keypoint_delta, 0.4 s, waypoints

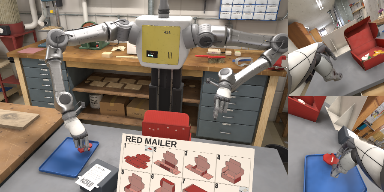R -285 691 884, 1 100 -2, 61 -3 -79, 14, tips 16 29 122, 18 71 124, 7 48 68, -11 46 61. L 335 580 982, -26 89 -37, 18 42 89, 34, tips 13 -16 134, 16 -86 136, 7 -47 81, -11 -44 72. Base. Camera 1568, 0 43 90, 100 1 0

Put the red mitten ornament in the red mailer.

R637462561511500496484501513t500507498i501493497m500500500r500499501 L500500500499498496501502504t500500500i500500500m500500500r500500500 B500500500
